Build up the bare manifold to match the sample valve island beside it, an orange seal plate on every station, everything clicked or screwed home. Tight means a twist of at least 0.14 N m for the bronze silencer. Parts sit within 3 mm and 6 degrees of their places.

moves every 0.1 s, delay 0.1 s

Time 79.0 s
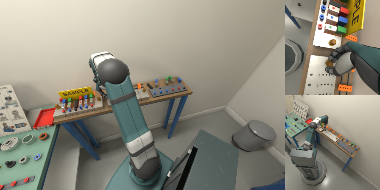C544 R439635390557580480425560526023t515530624i524566625m506569625e476548324 E447544

R502500503500533500500t502514496i499494498m500492497
R503500503500531500500t502515496i499493498
R503500503499533500500
R504500503499543500500
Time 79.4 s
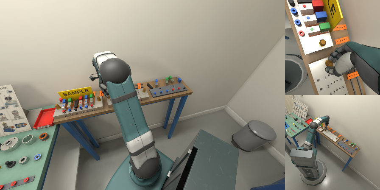C544 R439635391541580456445560558022t515530624i524565625m506568625e477548325 E447544

R506500502500553500500
R507499501500559500500
R507500500499560500500t502510497i499496499m500495499
R507500499499560500500t502511497i499495499m500493499
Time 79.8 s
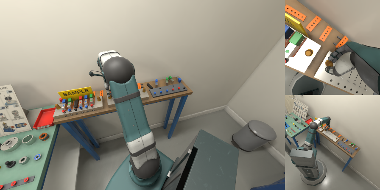C544 R440635391499580440501560580022t515530624i524565625m506569625e480546324 E447544

R507500497500559500500t502510497i499496499m500494499
R506500496500558500500
R504500495499557500500t501512497i499495499
R503500495499557500500t501514496m500494498
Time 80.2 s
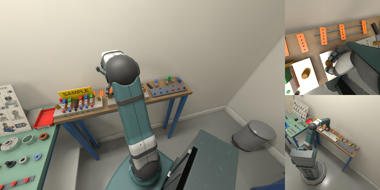C544 R441635391454580462560560552022t515529624i524565625m506568625e484543319 E447544

R502500494499555500500t501515495i499494498m500493497
R501500494499554500500
R500500494499551500500
R499500495500542500500
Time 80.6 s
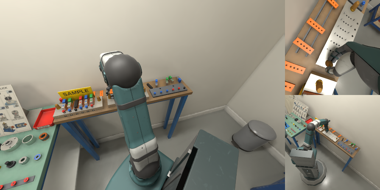C544 R441635390440580506579560494022t514530624i524564625m507569625e485540313 E447544

R499500497500530500500
R499500498500516500500
hold
hold
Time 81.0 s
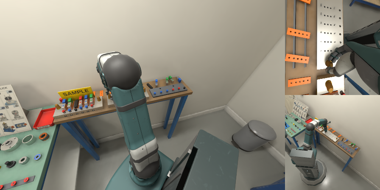C544 R441635390446580527572560465022t514529624i524564624m506568625e485539311 E447544

hold
Rt501508498i499497499m500496499
Rt500499500i500499500m500499500
Rt500498500i500502500m500502500
Rt500496500i500505500m500505500
Rt501493500i500508500m500507500
Ri500506501m500503500
Ri500504501
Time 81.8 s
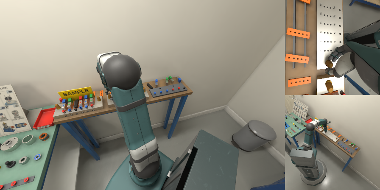C544 R441635390446580527572560465031t514525624i524568624m506573625e485539311 E447544

Rt501499500
R500499501500493500500
R501498503500481500500
R501498504500467500500
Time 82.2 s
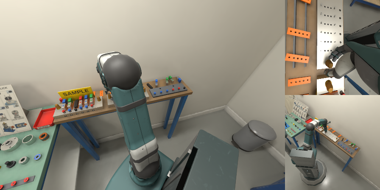C544 R441635390445580525573560468037t515521624i524572625m506573625e485539311 E447544

R501498505500455500500
R500498506500449500500
R499499507500446500500m500501501
R497499506500445500500
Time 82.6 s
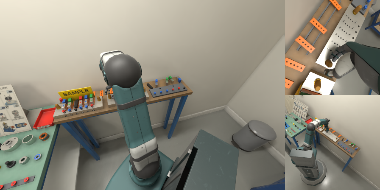C544 R441634390441580490579560514036t515521624i524572625m506573625e485540314 E447544

R496500505500443500500
R495500504500443500500
R495500503500442500500
R494500502500441500500
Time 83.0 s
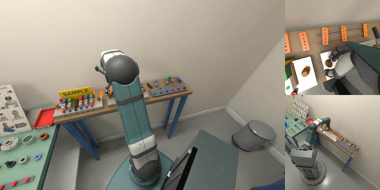C544 R440634391467580449544560566037t515521624i524572625m506573626e483544320 E447544

R493500500500440500500
R493500499500439500500
R494500497500439500500
R495501496500439500500
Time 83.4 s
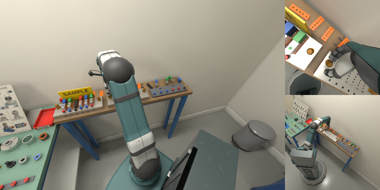C544 R439634391517580442478561576037t515521624i524572625m506573626e479547325 E447544

R495502495500439500500
R497503495500446500500
R498502496500459500500
R499501497500474500500
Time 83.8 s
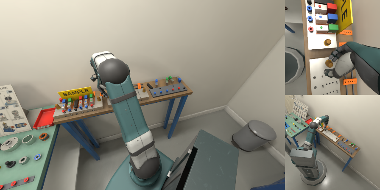C544 R439634390555580474428560534037t515521624i524572625m506573626e476548325 E447544

R500501499500488500500
hold
hold
R500500500
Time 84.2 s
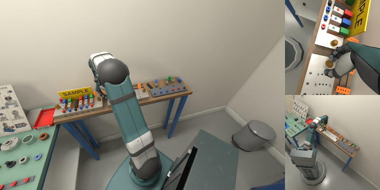C544 R439635390559580488422560515037t515521624i524572625m506573626e475548324 E447544

Rt500505500i500495500m500494500
hold
Rt500505500i500495500m500494500
Rt500504500i500495500m500499499
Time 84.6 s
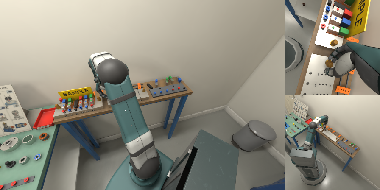C544 R439635390559580488422560516029t515525624i524568625m506570626e475548324 E447544

Rt500504500i500495500
Rt500504500i500494500
Rt500501500i499493500
Rt500502499i499497499m500499500
Rt501508498i498495498m500496499
Rt501514496i498492497m500493498
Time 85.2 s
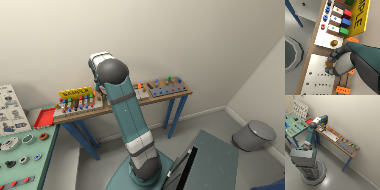C544 R439635390559580488422560516024t515528624i525564626m506569625e475548324 E447544

R501500501500508500500t502515496i498491497
R502500503500522500500
R502500504500532500500
R503500504500533500500
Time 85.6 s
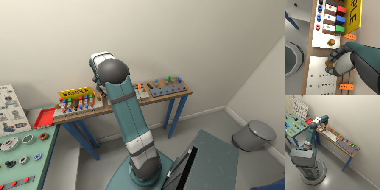C544 R439635391555580477426560531022t515529624i524565626m506569625e476548324 E447544

R503500503500532500500
R503500503500531500500
R505500503499538500500
R506500503499550500500
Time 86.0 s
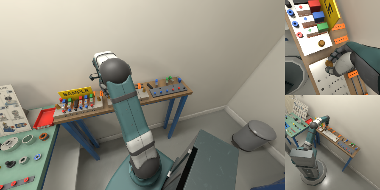C544 R439635391539580454448560561022t515529624i524565626m506569625e477548325 E447544

R507500502500558500500
R508500501500560500500
R508500499499560500500
R507500498499560500500t501513497i498492498
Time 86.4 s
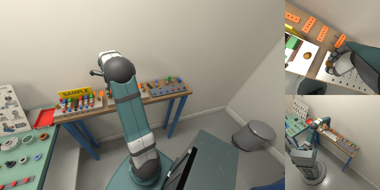C544 R440635391493580441509560580022t515529624i524564626m506568625e480546324 E447544

R506500496500559500500t501511497m500495498
R505500495500557500500t501510497i499494498
R505501494499556500500i499493498
R503500493499555500500t502512496m500494498
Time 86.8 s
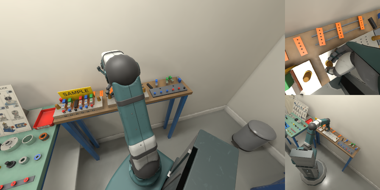C544 R441635391450580467565560546022t514529624i524564625m506568625e484542318 E447544

R501500493499555500500t502514496i498493498
R500500494499553500500t502515496i498492498
R499500494499547500500
R499501495499536500500m499493498
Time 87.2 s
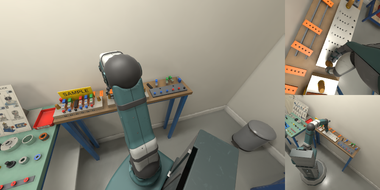C544 R441635390440580511578561487022t514529624i524563625m507568625e485540313 E447544

R498501497500523500500
R499501499500511500500
R499501500
hold
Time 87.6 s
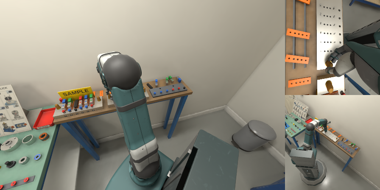C544 R441635390446580527571560464021t514528624i524562625m506567625e485539311 E447544

hold
Rt501508498i499497499m500497499
Rt499500500i500499500m500499500
Rt500498500i500502500m500502500
Rt500496500i500505500m500505500
Rt501493500i500511500m500509500
Ri500511500m500505500
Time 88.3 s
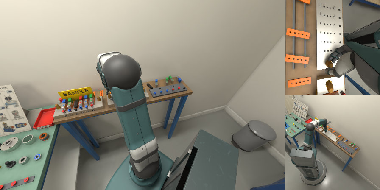C544 R441635390446580527571560464028t513525624i524565625m506570625e485539311 E447544

Ri500507500m500501501
Rt501499500i500501500m500500501
R500499501500493500500
R501498502500480500500
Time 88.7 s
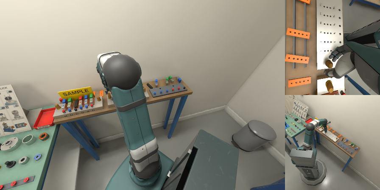C544 R441635390446580527572560465038t515520624i524574625m506573625e485539311 E447544

R501498504500466500500
R501497505500455500500
R499498506500449500500
R499500507500446500500
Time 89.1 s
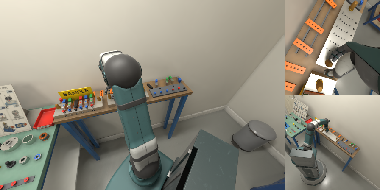C544 R441634390440580495580560506037t515520624i524573625m506572625e485540313 E447544

R497499506500445500500
R496499505500444500500
R495500504500443500500
R495500503500442500500
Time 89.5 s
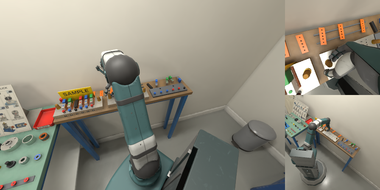C544 R440634391462580453551560561037t515520624i524573625m506573625e484543319 E447544

R494500502500441500500
R493500500500440500500
R493500499500440500500
R494501498500439500500
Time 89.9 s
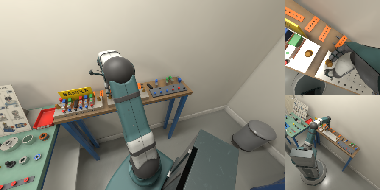C544 R440634391510579440487561578037t515520624i524573625m506573625e480546324 E447544

R495501496500438500500
R495502495500439500500
R497502495500446500500
R498503496500458500500
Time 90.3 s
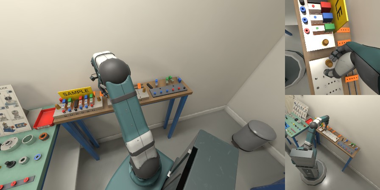C544 R439634391552580470431560540037t515520624i524573625m506573625e476548325 E447544

R499502497500474500500
R500501499500488500500
hold
hold
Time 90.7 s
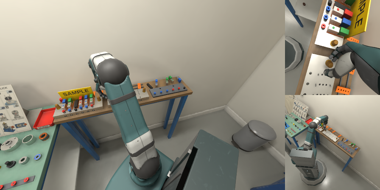C544 R439635390559580488422560515037t515520624i524573625m506573625e475548324 E447544

R500500500
Rt500506500i500495500m500495500
hold
Ri500495500m500495500
Rt500505500i500495500m500499500
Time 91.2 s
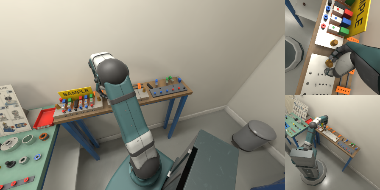C544 R439635390559580488422560515030t515524625i524569625m506570626e475548324 E447544

Rt500504500i500495500
Rt500505500i500495500
Rt500499500i500494500
Rt500499500i499493500
Rt501506499i499496499m500496499
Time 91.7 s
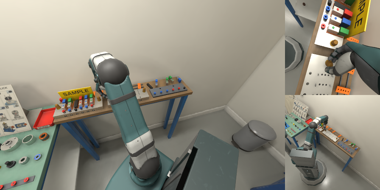C544 R439635390559580488422560515024t515528625i525565626m506569626e475548324 E447544

Rt501513497i498494498m500494498
Rt502518495i498491496m500492497
hold
R501500501500508500500
R502500502500523500500
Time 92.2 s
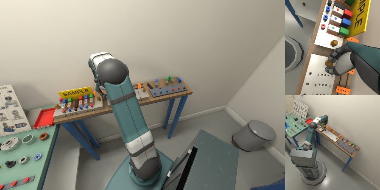C544 R439635390559580488422560515022t515530625i524564626m506569625e475548324 E447544

R503500503500532500500
R503500503499533500500
R503500503499532500500
R503500503500532500500
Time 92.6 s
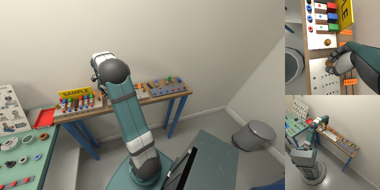C544 R439635391550580467433560544022t515530624i524565626m506569625e476548325 E447544

R505500503500538500500
R506500503499549500500
R507500502499558500500
R508500501500561500500
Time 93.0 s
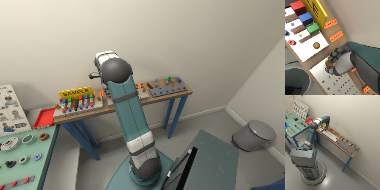C544 R439635391525580445467560573022t515530624i524565626m506569625e478548325 E447544

R508500499500560500500
R507500498499559500500
R506500496499559500500
R505500495499557500500
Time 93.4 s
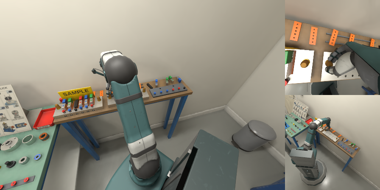C544 R440635391474580446534560572022t515530625i524564626m506569625e482544321 E447544

R505501494499556500500
R503501493499556500500
R501501493499555500500
R500500493499553500500
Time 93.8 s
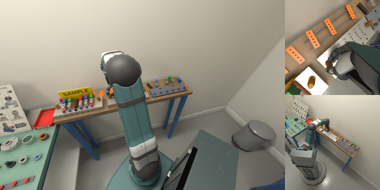C544 R441635391442580483576560524021t514529625i524563625m507568625e485541315 E447544

R499500494499547500500
R498502495499536500500
R498501497499523500500
R498501499499511500500
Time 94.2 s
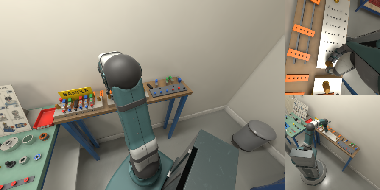C544 R441635390443580522574561472020t514529625i524561624m507568625e485539311 E447544

R499501499500503500500
hold
R499501500
Rt501508498i500498500m500497499
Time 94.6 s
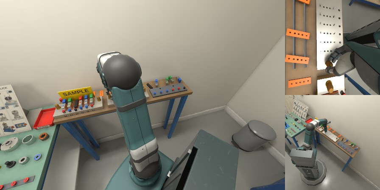C544 R441635390446580527571560464020t514529625i524561624m507568625e485539311 E447544

Rt499500500i500499500m501500500
Rt500498500i500502500m500502500
Rt500496500i500505500m500505500
Rt501491499i500510500m499508500
Rt501493500i500512501m500503500
Ri500514501
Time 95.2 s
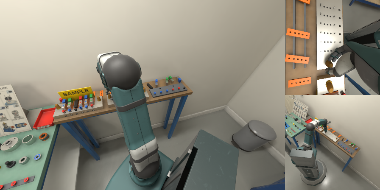C544 R441635390446580527571560465028t514524625i524563624m507572625e485539311 E447544

Rt501499500i500514502m500499500
R500500501500493500500i500502501
R501499502500482500500t500501500
R501498504500469500500i501498500
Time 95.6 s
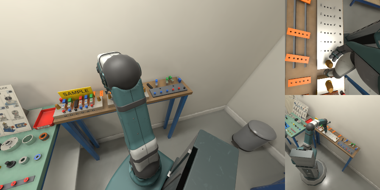C544 R441635390445580525573560467039t515520625i523575625m507573625e485539311 E447544

R500497505500458500500
R499498506500451500500i500499500
R499500507500449500500
R498499506500448500500
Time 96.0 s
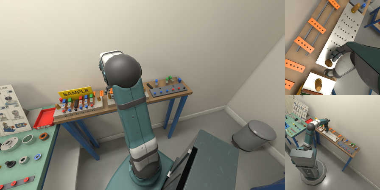C544 R441634390440580492579560511037t515521625i524573625m507573625e485540314 E447544

R497499504500447500500
R496499504500446500500
R495500504500445500500
R494500503500444500500
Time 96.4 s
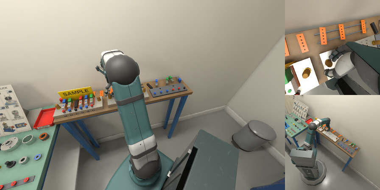C544 R440634391463580452550560562037t515521625i524573626m507573625e483543320 E447544

R494500501500444501500
R494500499500443501500
R494500498500442501500
R494500498500442500500
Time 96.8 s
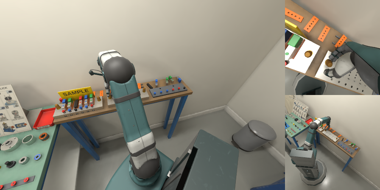C544 R440634391509579440489561579037t515521625i524573626m507573625e479547324 E447544

R495501496500442500500
R496502495500442500500
R497502493500443500500
R498502494500450500500
